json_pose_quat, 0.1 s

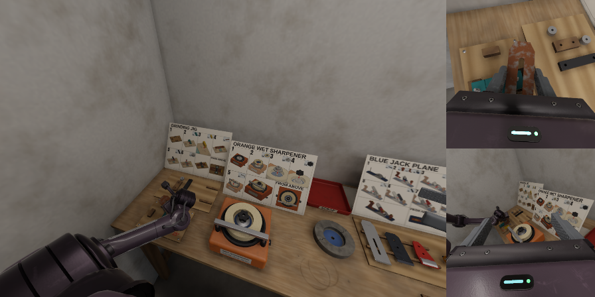R 474 -190 467, 28 94 -19, 92 -32 -24, 110. L 401 506 60, 9 68 -73, 99 -12 0, 50. Base. Camera 130 45 723, 70 42 -58, 51 -86 0
{"right": {"position": [0.474, -0.190, 0.467], "rotation": [0.441, -0.671, -0.381, -0.459], "gripper": 0.110}, "left": {"position": [0.401, 0.506, 0.060], "rotation": [0.241, -0.697, -0.617, -0.276], "gripper": 0.050}, "base": [0.000, 0.000, 0.000]}

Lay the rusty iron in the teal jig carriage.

{"left": {"position": [0.378, 0.519, 0.060], "rotation": [0.262, -0.647, -0.669, -0.256], "gripper": 0.041}}
